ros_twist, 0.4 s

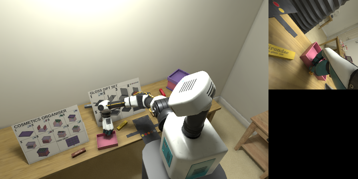R 298 -479 811, 25 4 -97, -16 99 0, 0, tips 15 39 125, 18 52 124, 5 50 122, -10 40 67, -22 39 59. Base. Camera 270 294 1981, -17 -70 -69, -97 25 -2

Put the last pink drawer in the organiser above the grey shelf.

twist: {linear: {x: -0.001, y: -0.001, z: 0.003}, angular: {x: 0.00, y: 0.00, z: 0.00}}
gripper: {position: 0.000}
thumb: {thumb_x: 0.006, thumb_y: 0.032, thumb_z: -0.016}
index: {index_x: 0.000, index_y: -0.024, index_z: -0.011}
middle: {middle_x: 0.000, middle_y: -0.004, middle_z: -0.001}
ring: {ring_x: 0.000, ring_y: 0.000, ring_z: 0.000}
little: {little_x: 0.000, little_y: 0.000, little_z: 0.000}
cmd_vel: {linear: {x: 0.000, y: 0.000}, angular: {z: 0.000}}
